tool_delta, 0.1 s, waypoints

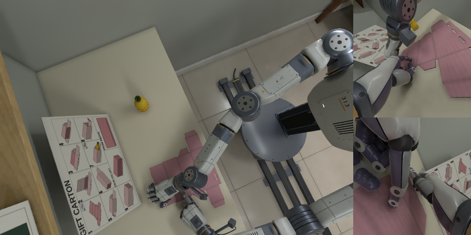R -76 1001 -143, -42 90 13, -68 -21 -70, 0, tips 64 96 80, 23 74 100, 5 73 106, -13 68 101, -31 60 86. L 53 1004 -210, -20 95 23, 63 30 -71, 0, tips 32 -78 95, 29 -116 118, 5 -40 64, -10 -37 59, -22 -37 55. Camera 989, 0 99 16, 100 0 0

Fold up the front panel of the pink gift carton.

R502497502501500500500t500500500i500497499m500500500r500500500l500500500 L501502507497500499500t501499501i499507503m500500500r500500500l500500501
